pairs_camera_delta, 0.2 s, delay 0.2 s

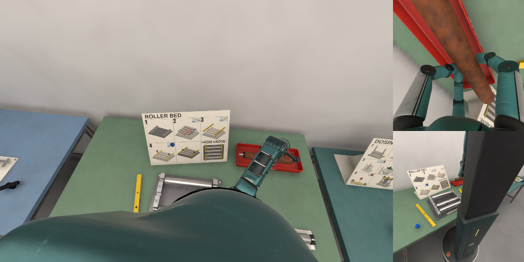R 361 117 840, 2 37 93, -92 36 -12, 23, tips 0 -7 149, 38 22 153, -6 4 148. Base. Camera 861, 0 -56 -83

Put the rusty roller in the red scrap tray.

position x=+34 y=-10 z=+53 rotation rx=-3.1 ry=-0.8 rz=-0.5 grip=-15 thumb thumb_x=+0 thumb_y=+10 thumb_z=-6 index index_x=-25 index_y=-15 index_z=-9 middle middle_x=+14 middle_y=-7 middle_z=-9 | base forward=+0 left=+0 turn_left=+0.0
